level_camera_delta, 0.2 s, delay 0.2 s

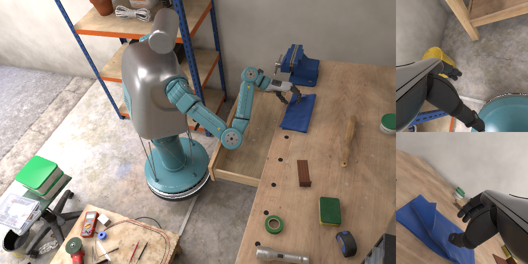R 241 1011 968, 41 89 -18, 82 -45 -34, 38, tips 15 20 124, 21 73 125, 4 73 125. L -209 1424 1231, -26 96 -11, -88 -29 -38, 96, tips 15 12 123, 21 -106 124, 4 -106 125. Camera 1960, -13 76 64, 98 17 0

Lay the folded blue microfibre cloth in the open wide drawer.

R512486507510500525499t500500500i500500500m500501500 L500500500500500500500
